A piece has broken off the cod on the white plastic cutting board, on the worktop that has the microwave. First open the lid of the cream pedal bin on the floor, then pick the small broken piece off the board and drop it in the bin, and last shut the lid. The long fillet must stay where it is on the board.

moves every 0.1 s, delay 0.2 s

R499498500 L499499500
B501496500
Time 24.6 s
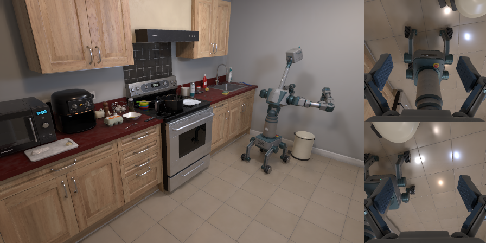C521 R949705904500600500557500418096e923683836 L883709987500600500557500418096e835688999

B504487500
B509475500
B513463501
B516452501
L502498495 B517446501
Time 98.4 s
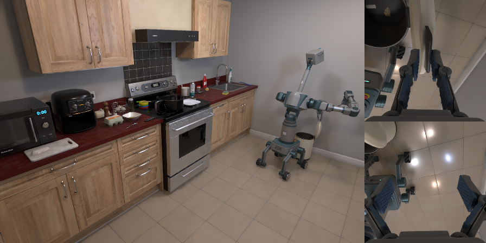C521 R993706868500600500557500418096e966685801 L970758931517598491587480454018e893716977

L484499508497500495500
L481500510497500494500
L479501511497500494500e476510521
L476502512496500494500e472510522
L475503512496500493500
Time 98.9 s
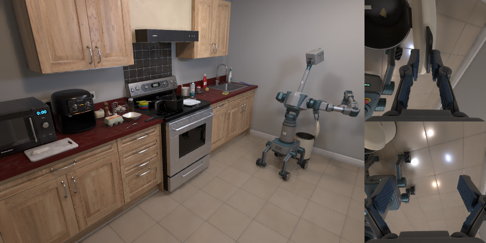C521 R993706868500600500557500418096e966685801 L961758936528595486584469456018e881723989

L473505513496500492500
L472507513496500492500
L473510513495500491500
L474512512495500491500
L474514513495500491500
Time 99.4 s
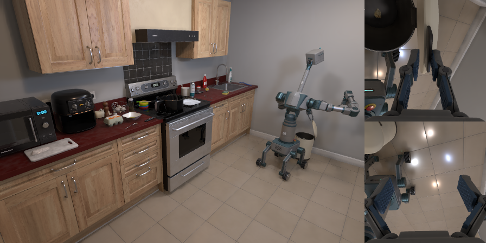C521 R993706868500600500557500418096e966685801 L947762943542588478578453459018e860730999

L476516513495501491500
L476518513496501491500
L475518512496500491500e455501507
L475519511495500491500
L477520510495500491500
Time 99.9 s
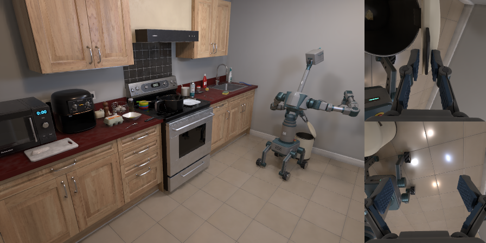C521 R993706868500600500557500418096e966685801 L935771950555579472569438463018e839734999

L480521509495500491500
L481521509495500492500
L481523509496500492500
L482525509496500491500
L483525508496500491500
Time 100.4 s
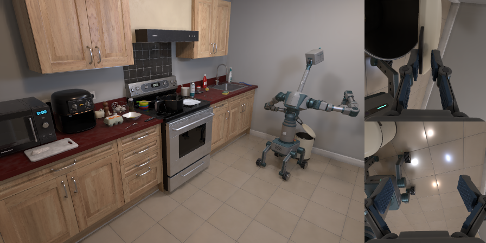C521 R993706868500600500557500418096e966685801 L923784956567565464557424470018e814733999

L483525508495500491500
L484526507495500491500
L488527507496499492500
L489527507496499492500
L489525506497500492500e525494509
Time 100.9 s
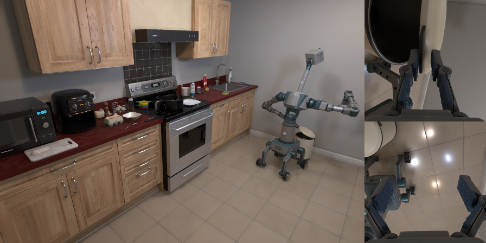C521 R993706868500600500557500418096e966685801 L915798960576551460545414476018e809730999

L491523505497500493500
L494522502497500494500
R499498500 L496519501497500495500
L496517501497500495500
L496514501498500496500
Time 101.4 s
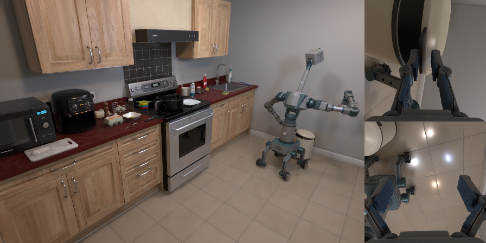C521 R993706868500600500557500418096e966685801 L911813963582537457533407483018e820731999

L497512500499500497500
L498509500499500497500
L498506500499500498500
L499502500499500499500
L499500500
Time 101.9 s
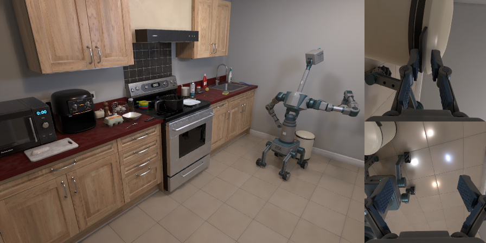C521 R993706868500600500557500418096e966685801 L910819963584531456527405485018e823735999

hold
hold
L499500500500500499500
L499501500
L499502500499500499500
L500502500499500498500
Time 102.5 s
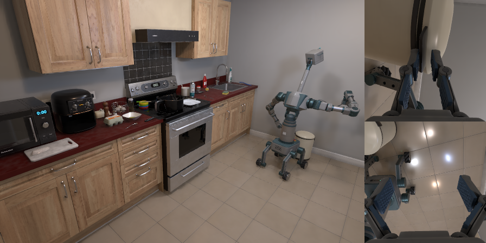C521 R993706868500600500557500418096e966685801 L909820963584530455526404486018e824736999

L500501500499500498500
L500501500
L499502501499500499500
L499502501499500498500
L500502500
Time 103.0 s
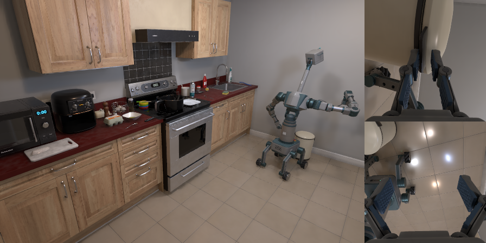C521 R993706868500600500557500418096e966685801 L909822963585527455524404488018e825738999

L500502499500500499500
hold
hold
hold
L494499503
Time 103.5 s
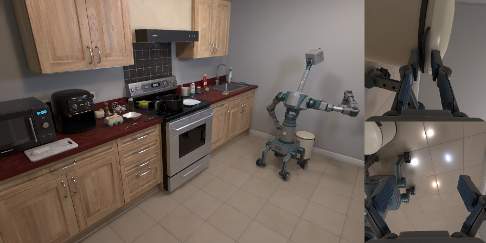C521 R993706868500600500557500418096e966685801 L909823963586525454522403488018e826740999

L488500506500500499508
L482499508
L478497510500500501515
L472490513502500504500
L469482516504500508512
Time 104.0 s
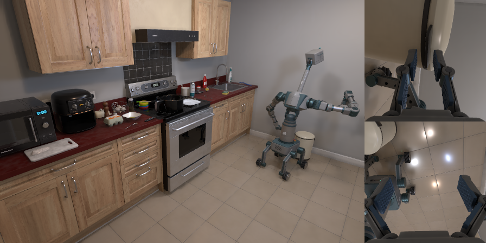C521 R993706868500600500557500418096e966685801 L905824965586524455521403488026e824739999

L471474513505500509500
L476469508505500509512e474461520
L482465505504500510500
L486462503504500510512
L488460501505501509500
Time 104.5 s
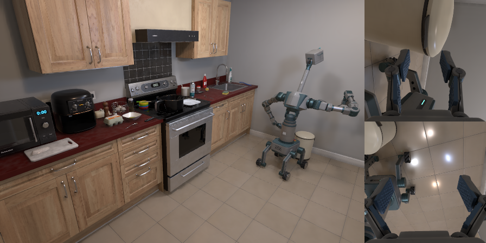C521 R993706869500600500557500418096e966685801 L890813972582539458535408481054e809723999

L491459500505501509513
L492459500505500510500
L494459499505500509513
L494460497504501509500
L495460496504501510513
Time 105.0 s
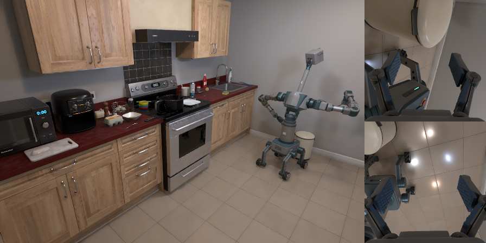C521 R993706869500600500557500418096e966685801 L884792974572558463551419473076e794703999

L496460495505500510500
L497462495505500509500
L498476496
hold
hold
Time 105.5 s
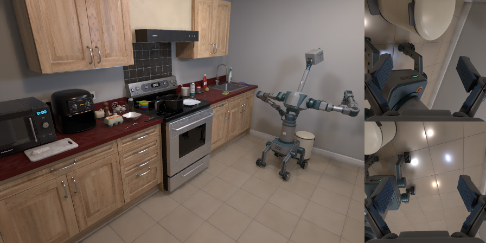C521 R993706869500600500557500418096e966685801 L882771973560574469565432466096e785690999

hold
L499499500500500500500
hold
hold
L500499499
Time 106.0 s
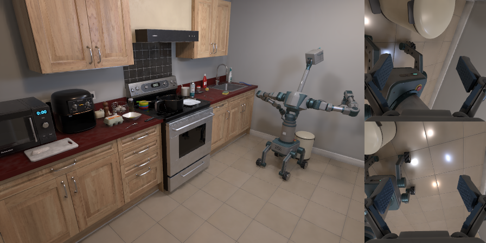C521 R993706869500600500557500418096e966685801 L881769972559574469566433465096e784689999

hold
hold
hold
hold
hold
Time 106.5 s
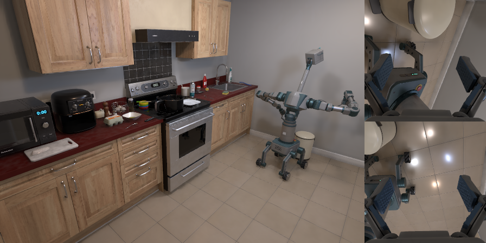C521 R993706869500600500557500418096e966685801 L881770972559574469566433465096e784689999

hold
hold
hold
hold
hold
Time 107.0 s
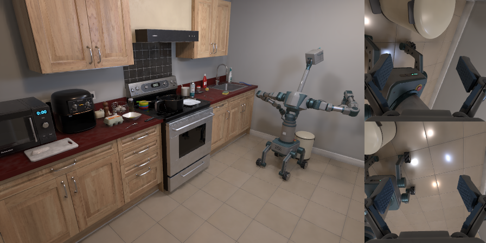C521 R993706869500600500557500418096e966685801 L881770972559574469566433465096e784689999

done
